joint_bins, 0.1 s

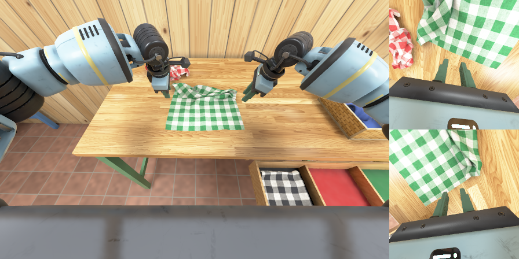R joints 110 42 -75 88 -97 78 -30, 625 -211 891, 23 24 -94, 94 -30 15, 28. L joints 122 24 -91 83 -104 81 -30, 636 112 901, 31 0 -95, -95 1 -31, 28. Torso joints 358. Base. Head 0 55. Camera 203 0 1248, 57 0 -82, 0 -100 0

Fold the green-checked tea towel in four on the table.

130 127 125 133 126 134 123 65 128 130 129 133 132 132 130 65 128 128 128 128 128 128
